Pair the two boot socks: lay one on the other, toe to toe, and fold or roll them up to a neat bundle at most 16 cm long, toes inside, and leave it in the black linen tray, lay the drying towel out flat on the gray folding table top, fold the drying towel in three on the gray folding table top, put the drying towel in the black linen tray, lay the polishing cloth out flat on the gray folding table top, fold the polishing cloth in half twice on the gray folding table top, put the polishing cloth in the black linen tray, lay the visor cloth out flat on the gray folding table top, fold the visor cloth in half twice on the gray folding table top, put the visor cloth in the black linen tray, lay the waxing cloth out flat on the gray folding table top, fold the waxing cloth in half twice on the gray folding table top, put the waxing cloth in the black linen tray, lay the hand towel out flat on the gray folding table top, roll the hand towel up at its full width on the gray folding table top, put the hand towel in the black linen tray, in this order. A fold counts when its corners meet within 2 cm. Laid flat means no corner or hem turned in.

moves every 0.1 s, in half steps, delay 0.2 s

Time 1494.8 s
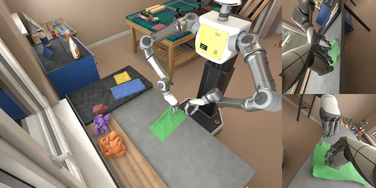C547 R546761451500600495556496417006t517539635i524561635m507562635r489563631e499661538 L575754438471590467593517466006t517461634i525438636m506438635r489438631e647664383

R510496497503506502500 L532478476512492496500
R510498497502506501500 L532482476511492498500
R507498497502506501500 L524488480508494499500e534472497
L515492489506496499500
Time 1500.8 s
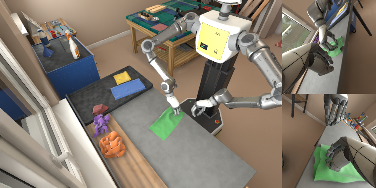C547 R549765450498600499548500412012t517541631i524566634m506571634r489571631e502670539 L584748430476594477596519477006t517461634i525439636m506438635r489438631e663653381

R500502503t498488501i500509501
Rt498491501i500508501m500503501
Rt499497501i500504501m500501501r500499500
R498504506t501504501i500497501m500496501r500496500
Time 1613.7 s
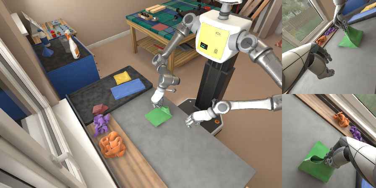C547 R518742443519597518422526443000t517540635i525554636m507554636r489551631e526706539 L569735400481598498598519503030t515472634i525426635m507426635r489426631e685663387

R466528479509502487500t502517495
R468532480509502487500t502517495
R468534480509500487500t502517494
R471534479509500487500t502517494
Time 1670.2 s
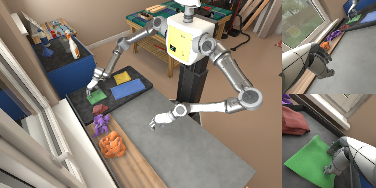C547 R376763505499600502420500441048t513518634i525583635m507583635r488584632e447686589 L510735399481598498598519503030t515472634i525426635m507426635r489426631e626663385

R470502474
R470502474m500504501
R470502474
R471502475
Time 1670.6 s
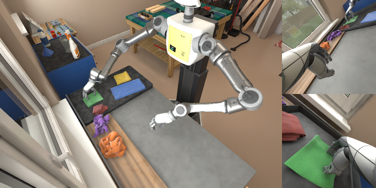C547 R369763499499600502420500441049t513518634i525584635m507583635r488584632e445686579 L510735399481598498598519503030t515472634i525426635m507426635r489426631e626663385

R473502476
R474502477
R478502479
R482502485
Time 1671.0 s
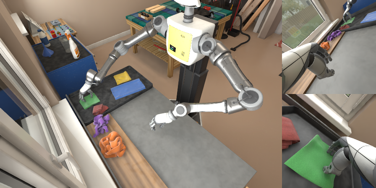C547 R363763494499600502420500440049t513518634i525584635m507584635r488584632e444685568 L510735399481598498598519503030t515472634i525426635m507426635r489426631e626663385

R485502487
R488502489t500500501i500499500
R495502494
R498502496
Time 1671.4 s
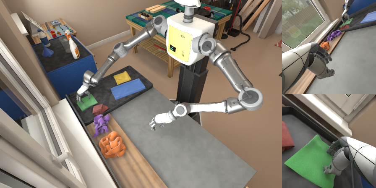C547 R359763490499600502420500441049t513518634i525584635m507584635r488584632e444683557 L510735398481598498598519503030t515472634i525426635m507426635r489426631e626663385

Rt500501500
Rt500501499
hold
Rt500501499m500502501
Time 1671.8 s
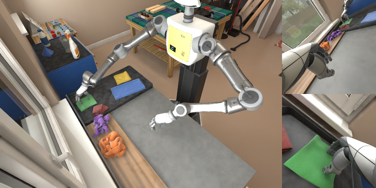C547 R357763489498600503420500441050t513517634i525583635m506584635r488584632e445683552 L510735398481598498598519503030t515472634i525426635m507426635r489426631e626663385

R505500503i500501500m500503500r500501500
R505492503
R503480502t500499500
R503468502499496502500m500501500
R505462503497492500500m500498500
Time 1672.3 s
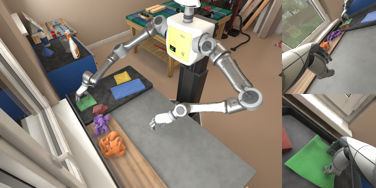C547 R357762489498600503420500441051t513518634i525584635m507586635r488585632e444683553 L510735398481598498598519503030t515472634i525426635m507426635r489426631e626663385

R508464503496484502500
R507468500495476504500
R510474500492472504500
R511474498492472504500
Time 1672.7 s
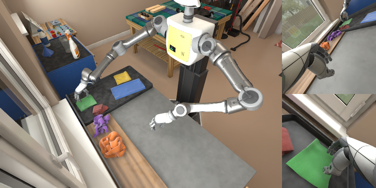C547 R358756489497600501425498434051t513517634i525584635m507585635r488585632e442680560 L510735399481598498598519503030t515472634i525426635m507426635r489426631e626663385

R514476498492472504500
R516476494492472504500
R517480493492472504500
R520482489493472503500
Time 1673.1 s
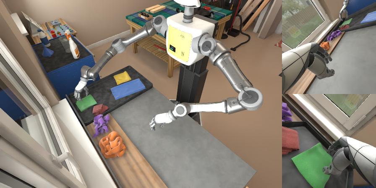C547 R359751487493600494441492420051t513517634i525584635m507585635r488585632e441677565 L510735399481598498598519503030t515472634i525426635m507426635r489426631e626663385

R524486487493472503500
R524488487493472503500
R520494489493476503500
R516496492496482502500
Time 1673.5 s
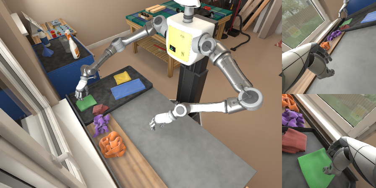C547 R363748485492599488459486410051t513517634i525584635m507585635r488585632e440676567 L510735398481598498598519503030t515472634i525426635m507426635r489426631e626663385

R511498495497490500500
hold
hold
R503496502
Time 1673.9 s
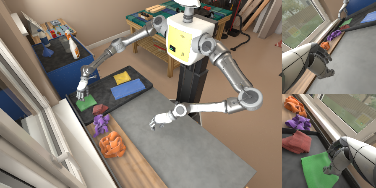C547 R365748483492598484469483406051t513517634i525584635m507585635r488585632e440677566 L510735399481598498598519503030t515472634i525426635m507426635r489426631e626663385

hold
Rt500498500i500502500m500501500r500502500
R500498507503506500500t499495500i500505500m500505500r500506500
R495500514504512498500t499492500i500508500m500508500r500509500
R492506521504520498500t498490500i500510500m500510500r500510500e498492506
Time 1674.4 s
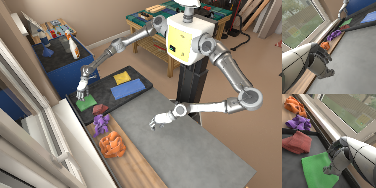C547 R365748483493598484469483406051t513517634i525585635m507585635r488585632e440677566 L510735399481598498598519503030t515472634i525426635m507426635r489426631e626663385

R489510526505526496500t498490500i500510500m500509500r500509500
R489512526508530496500m500506500
R488516524508530496500i500503500
R488518524507528497500t500499500
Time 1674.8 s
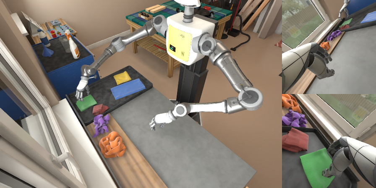C547 R363749487493599489456487411073t511506634i525596635m507596635r488596632e440675568 L510735398481598498598519503030t515472634i525426635m507426635r489426631e626663385

R488520524507528497500
R489520522507528497500
R489522522504528498500
R489526522504526498500
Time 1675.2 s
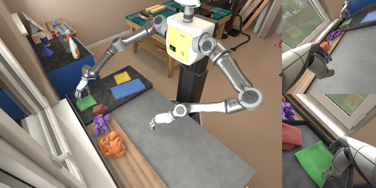C547 R360753492495600495438493422079t511503634i525599635m507598635r488599632e440677569 L510735399481598498598519503030t515472634i525426635m507426635r489426631e626663385

R492530519504524498500
R494526513503520500500
R496520512502514501500
R500510507502508501500
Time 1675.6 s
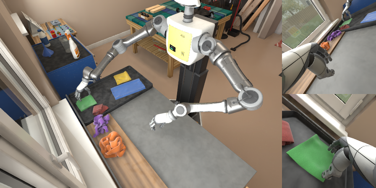C547 R358759495497600499424497435079t511503634i525599635m507598635r488599632e442681566 L510735399481598498598519503030t515472634i525426635m507426635r489426631e626663385

hold
R503498502500500500500
hold
hold
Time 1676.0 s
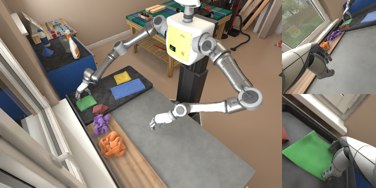C547 R357762497497600501419498441079t511503634i525599635m507598635r488599632e443683564 L510735399481598498598519503030t515472634i525426635m507426635r489426631e626663385

hold
hold
R503496502
hold
R503496502
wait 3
R503500502
hold
R503502502
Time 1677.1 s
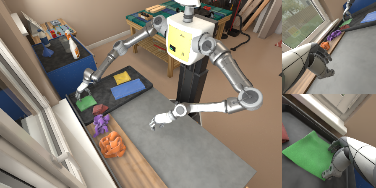C547 R357762497497600501420498440079t511503634i525599635m507598635r488599632e443683565 L510735399481598498598519503030t515472634i525426635m507426635r489426631e626663385

R503502502
R504504501
hold
R503502502
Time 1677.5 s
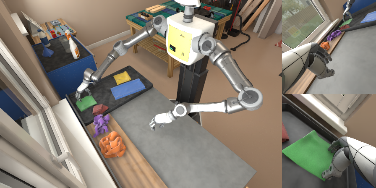C547 R357763497497600501420498440079t511503634i525599635m507598635r488599632e444683564 L510735399481598498598519503030t515472634i525426635m507426635r489426631e626663385

R503502502
R503502502
hold
hold
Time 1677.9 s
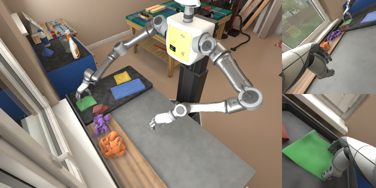C547 R357763497497600501420498440079t511503634i525599635m507598635r488599632e444683563 L510735399481598498598519503030t515472634i525426635m507426635r489426631e626663385

R502502501t500497500i500503500m500504500r500504500
R498502499t499493500i500507500m500509500r500507500
R497502498t499491500i500507500m500511500r500507500
R497502498t499492499m500510500
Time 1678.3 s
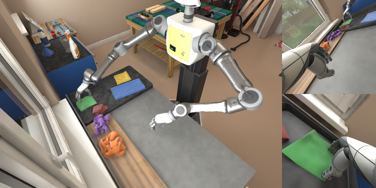C547 R357763497497600501420498441082t511502634i525600635m507600635r488601632e444683563 L510735399481598498598519503030t515472634i525426635m507426635r489426631e626663385

R498502499t499493499
R500502500t499496499
Rt500504501i500497501m500498500r500497499
Rt500512502i499493501m500495500r500495499
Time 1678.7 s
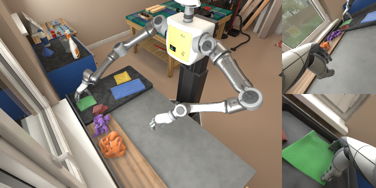C547 R355763496497600501420498440097t509494634i525606635m507609635r488607632e444683559 L510735398481598498598519503030t515472634i525426635m507426635r489426631e626663385

Rt500519502i499490501m500493500
Rt500519502i499491501
Rt500511500i500496500r500498500
Rt499503499m500498500r500497501
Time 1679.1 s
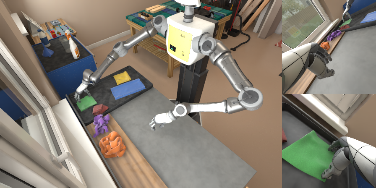C547 R355763496497600501420498441081t511504635i524598636m507604635r488602631e444683559 L510735399481598498598520503030t515472634i525426635m507426635r489426631e626663385

Rt499498499i501502499m500499500
Rt499499499i500501499m500498500r500496500
Rt499499499i500500499m500498500r500496500
Rm500498500r500496500
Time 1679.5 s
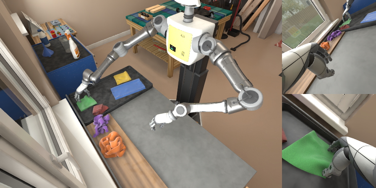C547 R355763496497600501420498440075t511507635i525597636m507602635r488599632e444682559 L510735398481598498598519503030t515472634i525426635m507426635r489426631e626663385

Ri500499500m500497500r500496500
Rt499498500i500501500m500498500r500499500
R507502505t498492501i500507501m500504501r500507501
Rt498486500i500510501m500510500r500515500
Rt498486499i500511500m500511500
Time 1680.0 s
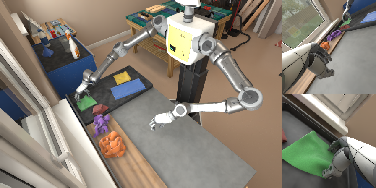C547 R355763496497600501420498440075t511506634i524596635m507600635r488594631e444683559 L510735398481598498598519503030t515472634i525426635m507426635r489426631e626663385

Rt498489498i500508499m500510500r500511499
Rt499493498i500506499m500507500
Rt499494498m500505499
hold
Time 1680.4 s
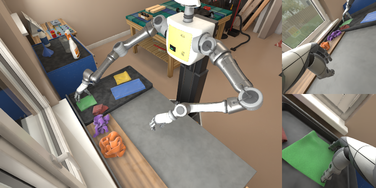C547 R355763496497600501420498440101t509492634i525609636m507611636r488609632e444683560 L510735398481598498598519503030t515472634i525426635m507426635r489426631e626663385

Rt500501500
R503500502t500503501m500501500
Rm499500500
Rt500503501m500499500
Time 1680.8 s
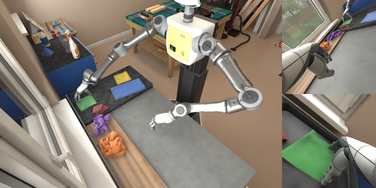C547 R355764496497600501420498440103t508488632i524611635m507615635r488612631e444683560 L510735399481598498598519503030t515472634i525426635m507426635r489426631e626663385

hold
Rt500503501m500498501
Ri501502499
R505496503t500503501
R505486503m500498501
R503476502
R503466502500498503500t500499500i500504499m500499500
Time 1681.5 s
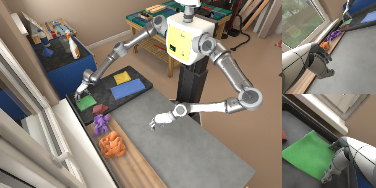C547 R356763496497600501420498440103t509490633i525610636m507614635r488612631e444683560 L510735398481598498598519503030t515472634i525426635m507426635r489426631e626663385

R506464499501498508500i500504499
R509468491502496514500i500503499
R510472482505494518500
R512476476505494518500
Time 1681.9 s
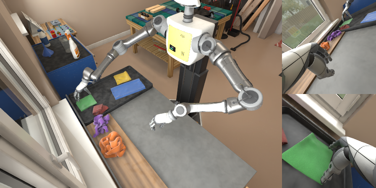C547 R356758496494600501420496440103t509491633i525611635m507612636r488612631e443681566 L510735399481598498598519503030t515472634i525426635m507426635r489426631e626663385

R513476468505494518500
R515480462504494515500
R518484454504494515500
R517488448505494518500
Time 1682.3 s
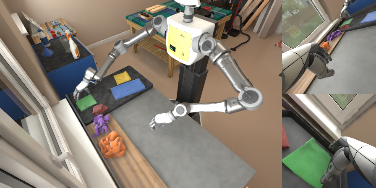C547 R357753491481598504424488436103t509490633i525612635m507612636r488612631e444683568 L510735399481598498598519503030t515472634i525426635m507426635r489426631e626663385

R517490451504494515500
R513494460504496512500
R507496476501498508500
R505498489
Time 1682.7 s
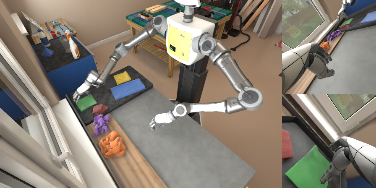C547 R360750480470595506428482433103t509490633i525612635m507612636r488612631e445686563 L510735398481598498598519503030t515472634i525426635m507426635r489426631e626663385

hold
hold
hold
hold
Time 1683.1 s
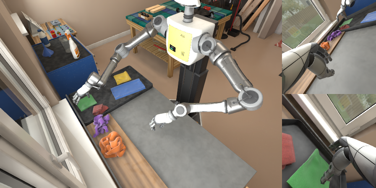C547 R360750477466594507430480432103t509490633i525612635m507612636r488612631e446688561 L510735399481598498598519503030t515472634i525426635m507426635r489426631e626663385

hold
R500500503
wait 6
R500500500502500501500t501505501i500495501m500497500r500496500
R498502496503502502500t501508501i500491501m500494500r500493500
R496506492503504502500t502511500i500489500m500491499r500490500
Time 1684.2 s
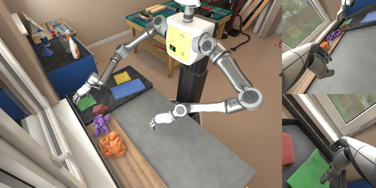C547 R360750477466594507430480432103t509490633i525612635m507612636r488612631e446688561 L510735398481598498598519503030t515472634i525426635m507426635r489426631e626663385

R495506487503504502500t502510500i500490500m500490500r500490500
R495506487506504502500t502509500i500491500m500489500r500489500
R499506487506504502500t501509500i500490500m500489500r500489500
R500508490505504503500t502510500i500490500m500489500r500489500
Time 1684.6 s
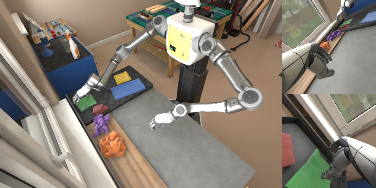C547 R359751475465593510429481433083t511502634i525600636m506603635r488602631e447688556 L510735398481598498598519503030t515472634i525426635m507426635r489426631e626663385

R501508491505504503500t502510500i500490500m500489500r500489500
R504508491506504502500t502510500i500490500m500489500r500489500
R504506491504504501500t502509500i500490500m500489500r500489500
R504508491502502501500t501509500i500489500m500489500r500489500
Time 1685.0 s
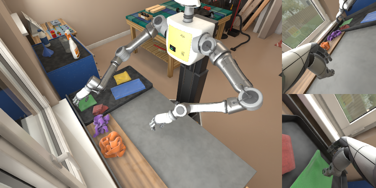C547 R358753472464592514427482434058t512513634i525587636m506589635r488588631e449688549 L510735398481598498598519503030t515472634i525426635m507426635r489426631e626663385

R505508493t501509500i500489500m500489500r500489500
R506510495t502509500i500489499m500489500r500489500
R508510496t502510500i500489499m500489500r500489500
R508508496t502510500i500494500m500495500r500495500
